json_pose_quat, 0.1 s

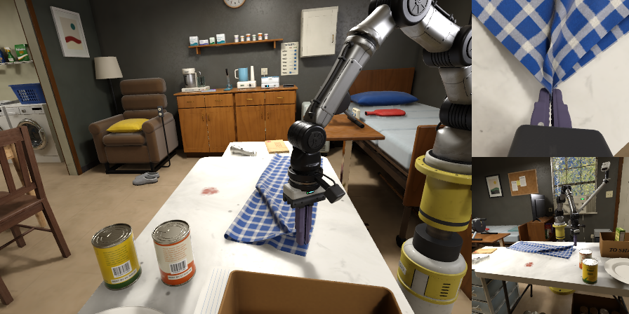R 416 212 45, 0 0 -100, -88 -47 0, 2. Camera 476 694 419, 16 -93 -34, -99 -14 -6
{"arm": {"position": [0.416, 0.212, 0.045], "rotation": [0.002, 0.858, -0.514, 0.001], "gripper": 0.002}}

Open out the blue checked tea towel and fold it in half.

{"arm": {"position": [0.412, 0.216, 0.028], "rotation": [0.001, 0.858, -0.514, 0.001], "gripper": 0.000}}
